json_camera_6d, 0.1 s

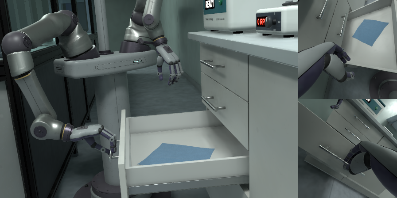R -145 189 1215, 61 76 22, 79 -61 -8, 6, tips 17 47 135, 24 69 138, 5 70 139, -13 70 134. L 76 -86 1459, -4 90 43, -69 -34 64, 43, tips 17 -22 137, 25 -81 138, 6 -81 138, -15 -82 134. Camera 960, -7 -97 -23
{"right": {"position": [-0.145, 0.189, 1.215], "rotation": [-0.075, -0.217, 0.973, 0.789, -0.610, -0.075], "gripper": 0.006, "thumb": [0.017, 0.047, 0.135], "index": [0.024, 0.069, 0.138], "middle": [0.005, 0.070, 0.139], "ring": [-0.013, 0.070, 0.134]}, "left": {"position": [0.076, -0.086, 1.459], "rotation": [-0.724, 0.267, -0.636, -0.688, -0.339, 0.642], "gripper": 0.043, "thumb": [0.017, -0.022, 0.137], "index": [0.025, -0.081, 0.138], "middle": [0.006, -0.081, 0.138], "ring": [-0.015, -0.082, 0.134]}}

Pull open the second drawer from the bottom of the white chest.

{"right": {"position": [-0.191, 0.193, 1.211], "rotation": [-0.071, -0.220, 0.973, 0.799, -0.596, -0.077], "gripper": 0.000, "thumb": [0.020, 0.072, 0.123], "index": [0.023, 0.050, 0.131], "middle": [0.005, 0.059, 0.134], "ring": [-0.013, 0.065, 0.133]}, "left": {"position": [0.074, -0.058, 1.417], "rotation": [-0.749, 0.228, -0.623, -0.663, -0.250, 0.706], "gripper": 0.043, "thumb": [0.017, -0.023, 0.137], "index": [0.025, -0.080, 0.138], "middle": [0.005, -0.081, 0.137], "ring": [-0.015, -0.082, 0.134]}}
